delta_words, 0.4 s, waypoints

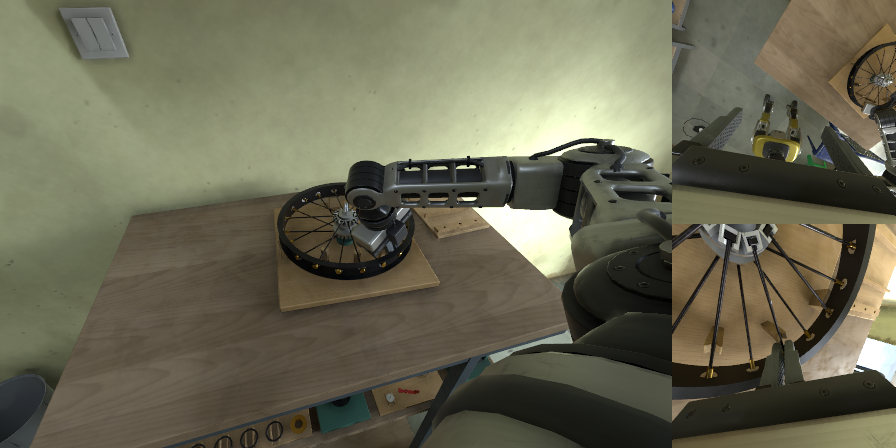R 118 430 451, 34 90 27, 66 -43 62, 4. L -266 -1 163, 0 100 0, 77 0 64, 110. Base. Head -39 39. Camera 508, 0 63 78, 100 0 0

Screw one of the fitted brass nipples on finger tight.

R right 3 away 3 tipnear 33 ccw 7 tipleft 31 close 4 L right 0 B500500500 E501500
